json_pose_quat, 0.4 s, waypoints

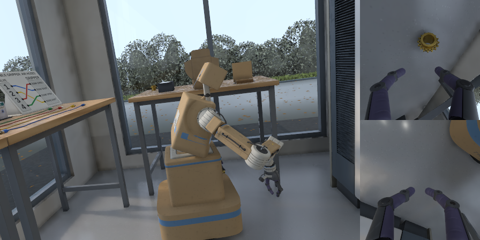R 421 -270 257, 13 6 -99, -42 91 0, 21, tips 0 -19 146, 0 19 147. L 288 554 112, 44 38 -82, -1 91 42, 63, tips 0 40 146, 0 -40 147. Base. Camera -63 -1573 1004, 2 98 -20, 99 -4 -13
{"right": {"position": [0.421, -0.270, 0.257], "rotation": [0.068, -0.216, 0.974, 0.013], "gripper": 0.021, "thumb": [0.000, -0.019, 0.146], "index": [0.000, 0.019, 0.147]}, "left": {"position": [0.288, 0.554, 0.112], "rotation": [0.221, 0.043, 0.952, 0.208], "gripper": 0.063, "thumb": [0.000, 0.040, 0.146], "index": [0.000, -0.040, 0.147]}, "base": [0.000, 0.000, 0.000]}

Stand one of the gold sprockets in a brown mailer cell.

{"right": {"position": [0.420, -0.270, 0.257], "gripper": 0.022}, "left": {"position": [0.232, 0.581, 0.109], "rotation": [0.252, 0.034, 0.946, 0.200], "gripper": 0.064, "thumb": [0.000, 0.041, 0.146]}}
